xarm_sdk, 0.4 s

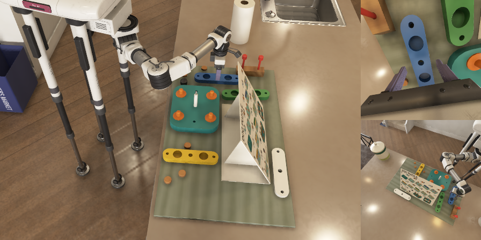R 686 76 64, 0 0 -100, 25 -97 0, 76. Base. Camera 929 -1231 1226, -21 62 -76, 95 33 1
arm.set_servo_cartesian([686.5, 75.6, 64.2, 180.0, 0.0, 14.3])
arm.set_gripper_position(585)
base.move(0.0, 0.0, 0.0)

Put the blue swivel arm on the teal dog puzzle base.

arm.set_servo_cartesian([686.1, 74.9, 34.9, 180.3, -0.3, 14.3])
arm.set_gripper_position(539)
base.move(-0.1, 0.0, 0.0)
